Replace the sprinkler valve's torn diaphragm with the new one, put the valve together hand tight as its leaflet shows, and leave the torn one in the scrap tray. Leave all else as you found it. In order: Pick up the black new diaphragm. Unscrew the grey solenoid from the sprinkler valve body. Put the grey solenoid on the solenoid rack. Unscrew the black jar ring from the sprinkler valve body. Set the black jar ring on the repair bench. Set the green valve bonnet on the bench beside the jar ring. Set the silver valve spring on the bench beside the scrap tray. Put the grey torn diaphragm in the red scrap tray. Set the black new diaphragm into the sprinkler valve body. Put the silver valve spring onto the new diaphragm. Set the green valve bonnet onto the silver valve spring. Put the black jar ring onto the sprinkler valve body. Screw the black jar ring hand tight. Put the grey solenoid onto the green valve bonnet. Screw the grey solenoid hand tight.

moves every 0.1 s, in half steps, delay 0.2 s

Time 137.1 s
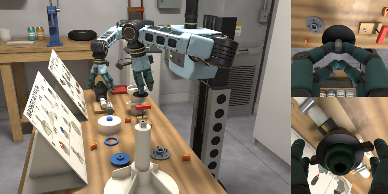C522 R445624585500600500586500449112t519434631i519566631m481566631r481434631e472557656 L504590487520598506472500596007t519510630i519486631m481493630r481504630e565548461

R501500502500612500500e501492497
R501500502500596500500
R503498501500574500500
R503498501500544500500
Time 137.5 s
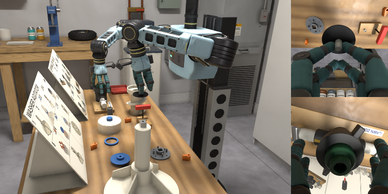C522 R445624585500600500535500406112t519434631i519566631m481566631r481434631e472556655 L504590487520598506472500596007t519510630i519486631m481493630r481504630e565548461

hold
hold
hold
Rt500501500i500499501m500499501r500501500
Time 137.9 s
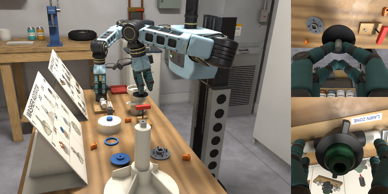C522 R445624585500600500510500400112t519434631i519566631m481566631r481434631e472555655 L504590487520598506472500596007t519510630i519486631m481493630r481504630e565548461

Rt500505500i500494501m500494501r500505500
Ri500494500
Rt500504500m500495500r500505500
Rt500504500i500496500m500496500r500504500
Rt500504500i500496500m500496500r500504500
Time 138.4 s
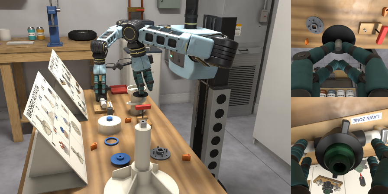C522 R445624585500600500510500400105t519439631i519560631m481560632r481439631e472555655 L504590487520598506472500596007t519510630i519486631m481493630r481504630e565548461

Rt500504500i500495500m500496500r500504500
Rt500504500m500496500r500504500
Rt500504500i500496500m500497500r500504500
Ri500496500m500497500r500504500
Rt500503500i500496500m500497500r500504500
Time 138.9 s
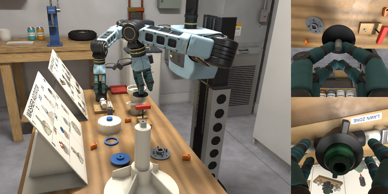C522 R445624585500600500510500400092t519446632i519554631m481554632r481446631e472555655 L504590487520598506472500596007t519510630i519486631m481493630r481504630e565548461

Rt500503500i500496500m500497500r500504500
Rt500503500i500496500m500497500r500504500
Rt500503500i500496500m500497500r500504500
Rt500503500i500496500m500496500r500504500
Rt500503500i500496500r500504500
Rt500503500i500496500m500496500r500504500
Rt500504500i500496500m500496500r500504500
Ri500496500r500504500
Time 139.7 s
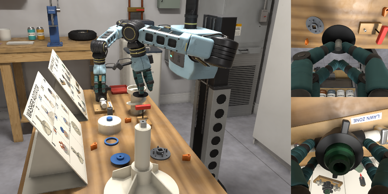C522 R445624585500600500510500400076t519453632i519545631m481547632r481454631e472555655 L504590487520598506472500596007t519510630i519486631m481493630r481504630e565548461

Rt500504500i500495500m500496500r500504500
Rt500504500m500496500r500504500
Rt500504500i500501500r500504500
Rt500499500i500501500m500496500r500499500
Rm500496500
R501500502t500501500i500498500m500499500r500502500
Rt500515498i500477497m500479497r500523497
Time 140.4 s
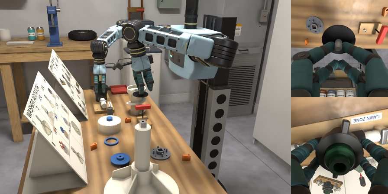C522 R445624585500600500510500400071t519456632i519544631m481542631r481457631e472555655 L504590487520598506472500596007t519510630i519486631m481493630r481504630e565548461

Rt500528495i500459490m500460490r500542490
Rt500534491i500450482m500450482r500550482
hold
Ri500450482
Rt499531492
hold
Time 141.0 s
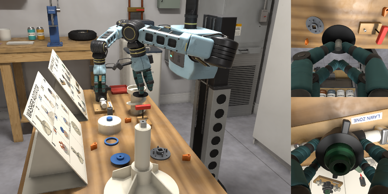C522 R445624585500600500510500401063t520461630i519541631m481539631r481461631e472556655 L504590487520598506472500596007t519510630i519486631m481493630r481504630e565548461

hold
R501498502500486500500
R501498502500468500500
R501498502500444500500
R501496502500424500500
R502496503500414500500
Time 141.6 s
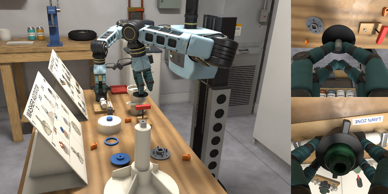C522 R445624585500600500525500403063t520461630i519541631m481539631r481461631e472556655 L504590487520598506472500596007t519510630i519486631m481493630r481504630e565548461

R502496503500410500500
R502496503500408500500
R502496503502408499500
R502496503500408500500
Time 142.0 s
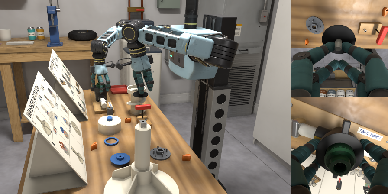C522 R445624585500600500570500428063t520461630i519541631m481540631r481461631e472557656 L504590487520598506472500596007t519510630i519486631m481493630r481504630e565548461

R502496503500408500500
R502496503500408500500
R501496504500408500500e499496496
R501496504500408500500
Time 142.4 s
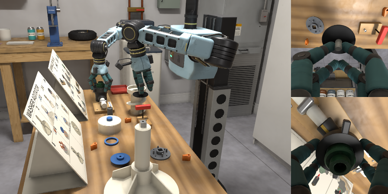C522 R445624585500600500597500475063t520461630i519541631m481540631r481461631e472558656 L504590487520598506472500596007t519510630i519486631m481493630r481504630e565548461

R501496504500408500500
R501496504501408502500
R501496504501408502500
R501496504500408500500
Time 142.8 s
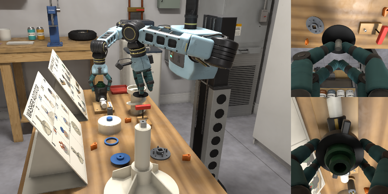C522 R445624585500600500596500529063t520461630i519541631m481540631r481461631e472557656 L504590487520598506472500596007t519510630i519486631m481493630r481504630e565548461

R501496504500410500500
R501496504500424500500
R501496504500440500500
R501496504500464500500
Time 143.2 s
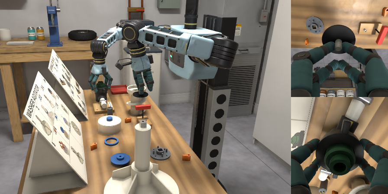C522 R445624585501600500569500573063t520461630i519541631m481539631r481461631e472558656 L504590487520598506472500596007t519510630i519486631m481493630r481504630e565548461

hold
hold
hold
Ri501450482m501451482r501548482
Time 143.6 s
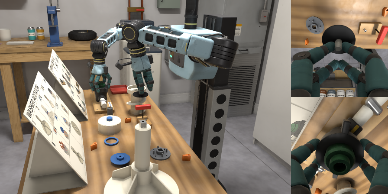C522 R445624585501600500556500583063t520461630i519541631m481539631r481461631e472558656 L504590487520598506472500596007t519510630i519486631m481493630r481504630e565548461

Ri501450482m501451482r501548482
Ri501450482m501452482r501548482
Ri501450482m501452482r501548482
Ri501450482m501452482r501548482
Ri501450482m501451482r501548482
Ri501450482m501452482r501548482
Ri502450482m502452482r502548482
R501496504501492502500i502450482m502452482r502548482
R501496504501478502500i502450482m502452482r502548482
R501494504500458500500i502450482m502452482r502548482
R501494504500438500500i502451482m502452482r502548482
R501494504500424500500i502451482m502451482r502548482
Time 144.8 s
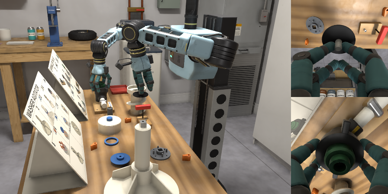C522 R445624585500600500547500588063t520461630i519540631m481539631r481461631e472558656 L504590487520598506472500596007t519510630i519486631m481493630r481504630e565548461

R499494503500416500500i502451482m502451482r502548482
R499494503500414500500i502451482m502451482r502548482
R499492503500412500500i502451482m502452482r502548482e501494497
R499492503498412501500i502450482m502452482r502548482
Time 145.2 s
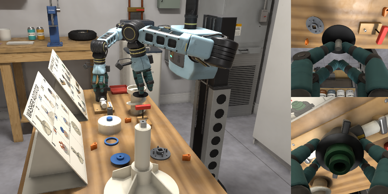C522 R445624585501600500508500600063t520461630i519541631m481539631r481461631e472559656 L504590487520598506472500596007t519510630i519486631m481493630r481504630e565548461

R499492503498412501500t498531493i502451482m502452482r502548482
R499494503498412501500i502450482m502452482r502548482
R499494503500412500500i502451482m502452482r502548482
R499494503500412500500i502451482m502452482r502548482
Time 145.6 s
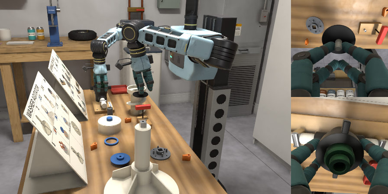C522 R445624585501600500452500588063t519461631i519540631m481539631r481461631e472559656 L504590487520598506472500596007t519510630i519486631m481493630r481504630e565549461

R498494501500412500500i502451482m502451482r502548482
R498494501498412501500i502451482m502451482r502548482
R498492501498412501500i502451482m502452482r502548482
R498492501498414501500i502451482m502452482r502548482
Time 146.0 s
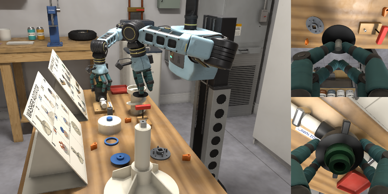C522 R445624585501600501418500558063t519461631i519540631m481539631r481461631e472559656 L504590487520598506472500596007t519510630i519486631m481493630r481504630e565549461

R498492501500414500500i502451482m502451482r502548482e499494496
R498492501500412500500i502451482m502451482r502548482
R498492501500412500500i502451482m502452482r502548482
R498492501500412500500i502451482m502452482r502548482
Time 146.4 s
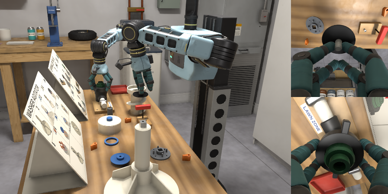C522 R445623585500600501400500504063t519461631i519540631m481539631r481461631e472560656 L504590487520598506472500596007t519510630i519486631m481493630r481504630e565549461

R499492503500412500500i502451482m502452482r502548482
R498492501499412498500i502451482m502452482r502548482
R498492501499412498500i502451482m502452482r502548482
R498492501500420500500i502451482m502452482r502548482
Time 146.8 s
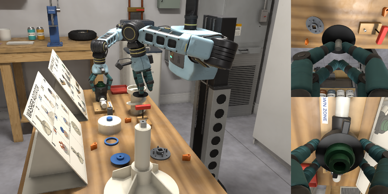C522 R445623585500600501411500453063t519461631i519540631m481539631r481461631e472560656 L504590487520598506472500596007t519510630i519486631m481493630r481504630e565549461

R500492500500434500500i502451482m502452482r502548482
R500492500500456500500i502451482m502452482r502548482
R500492500500476500500i502451482m502452482r502548482
Ri502451482m502452482r502548482
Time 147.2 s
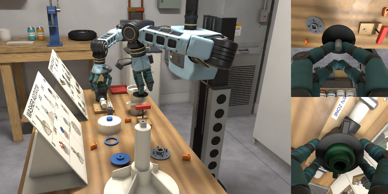C522 R445623585500600501437500422063t519461631i519540631m481539631r481461631e472561656 L504590487520598506472500596007t519510630i519486631m481493630r481504630e565549461

Ri502451482m502452482r502548482
Ri502451482m502452482r502548482
Ri502451482m502452482r502548482
Ri502451482m502452482r503548482
Ri503451482m503452482r503548482
Ri503451482m503452482r503548482
Ri503451482m503452482r503548482
Ri503451482m503452482r503548482
Ri503451482m503452482r503548482
R501498502500500500500i503451482m503452482r503548482
Ri503451482m503452482r503548482
Ri503451482m503452482r503548482
Ri503451482m503452482r503548482
R501500502i503451482m503452482r503548482
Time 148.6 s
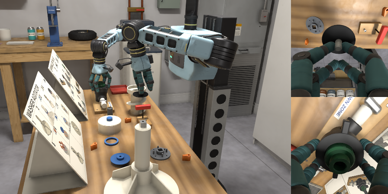C522 R445623585500600500441500419063t519461631i519541631m481539631r481461631e472561656 L504590487520598506472500596007t519510630i519486631m481493630r481504630e565549461

Ri503451482m503452482r503548482
Ri503451482m503452482r503548482
Ri503451482m503452482r503548482
Rt499530493i502453483m502453483r502546483
Rt499515498i502475496m502476496r502524496
Rt500499500i500501500m500501500r500499500
Rt500498500i500502500m500502500r500498500
Rt500496500i500504500m500504500r500496500
Rt500489500i500511500m500511500r500489500
Rt499475499i500525499m500525499r500475499
Rt499479500i500521499m500523499r500476499
Ri500513499m500515499r500485499
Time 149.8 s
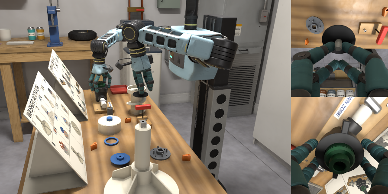C522 R445624585500600501441500419075t519455631i519546631m481545631r481456631e472561656 L504590487520598506472500596007t519510630i519486631m481493630r481504630e565549461

Ri500504500m500505500
hold
R501496502500512500500
R501492502500532500500
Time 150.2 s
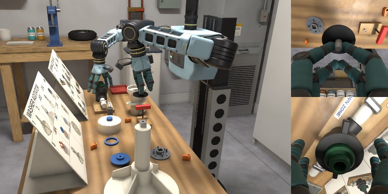C522 R445624585500600501441500419112t518433631i519566631m481567631r481433631e472561656 L504590487520598506472500596007t519510630i519486631m481493630r481504630e565549461

R501492502500560500500
R501494502500588500500
R501498502498606501500
R501500502498614501500
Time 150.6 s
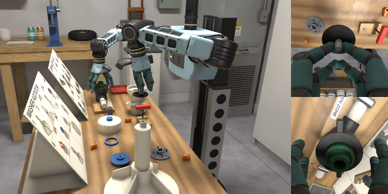C522 R445623585500600501425501434112t518433631i519566631m481566631r481433631e472560656 L504590487520598506472500596007t519510630i519486631m481493630r481504630e565549461

R501500502500618500500
R501500502500618500500
R501500502500618500500e499494496
R502500503501618502500
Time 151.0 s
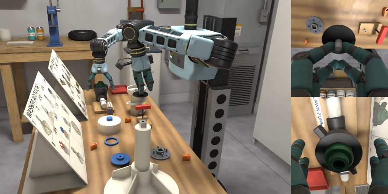C522 R444623585500600500400500495112t518433631i519566631m481566631r481433631e472561656 L504590487520598506472500596007t519510630i519486631m481493630r481504630e565549461

R502498503501618502500
R503498501500618500500
R503498501498618501500
R501498502498618501500
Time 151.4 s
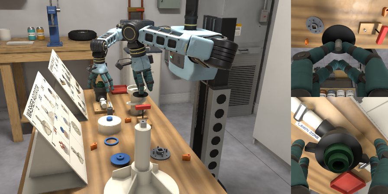C522 R444623585500600501426500567112t518433631i519566631m481566631r481433631e472560656 L504590487520598506472500596007t519510630i519486631m481493630r481504630e565549461

R501498502501618502500
R501498502500618500500
R501500502500618500500e499492496
R501500502500618500500
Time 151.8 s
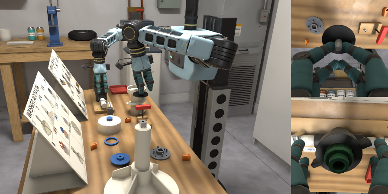C522 R444623585500600500486500599112t518433631i519566631m481566631r481433631e472560656 L504590487520598506472500596007t519510630i519486631m481493630r481504630e565549461

R502500503500618500500
R502500503500618500500
R502500503501618502500
R501500502501618502500
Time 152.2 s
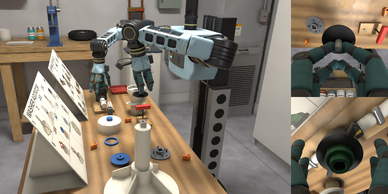C522 R445623585501600500545500589112t518433631i519566631m481566631r481433631e472559656 L504590487520598506472500596007t519510630i519486631m481493630r481504630e565549461

R501500502500618500500
R501500502500618500500
R501500502500618500500
R503500501500618500500e499492496
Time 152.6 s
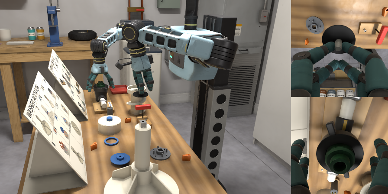C522 R445623585500600500592500539112t518433631i519566631m481566631r481433631e472559656 L504590487520598506472500596007t519510630i519486631m481493630r481504630e565549461

R503498501500618500500
R501498502500618500500
R502500503500606500500
R502500503500588500500
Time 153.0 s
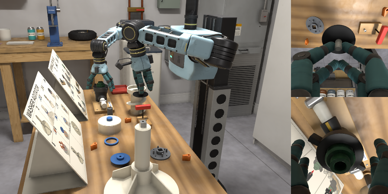C522 R445623585500600500593500463112t518433631i519566631m481566631r481433631e472557656 L504590487520598506472500596007t519510630i519486631m481493630r481504630e565548461

R502500503500560500500
hold
R501498502
hold
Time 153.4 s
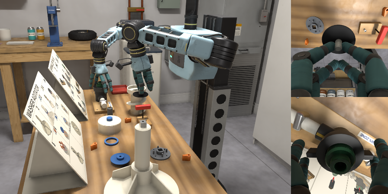C522 R445623585500600500570500428112t518433631i519566631m481566631r481433631e472557656 L504590487520598506472500596007t519510630i519486631m481493630r481504630e565549461

hold
Rt500506501i500495500m500495500r500506501
hold
Rt500505500i500495500
Rt500504500i500496500m500496500r500504500
